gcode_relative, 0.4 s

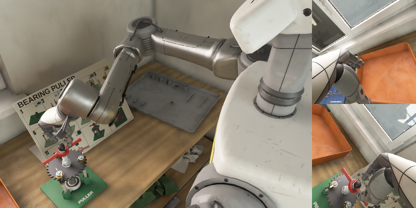R 584 13 248, 1 -13 -99, 100 6 0, 18, tips 15 26 135, 17 74 136, 7 47 76, -11 43 70. L 596 376 342, 0 0 -100, -99 -11 0, 104, tips 9 10 133, 25 -112 135, 6 -113 135, -11 -113 131. Base. Camera 88 408 854, 33 -70 -63, -91 -42 0

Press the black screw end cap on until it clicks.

T1 G91 G1 X-15.2 Y-2.8 Z-0.9 A6.4 B0.1 C0.1 S18.4
T1 M100 (middle) 0.1 -0.1 2.2
T1 M100 (ring) 0.0 0.1 1.4
T2 G91 G1 X0.1 Y-0.1 Z0.0
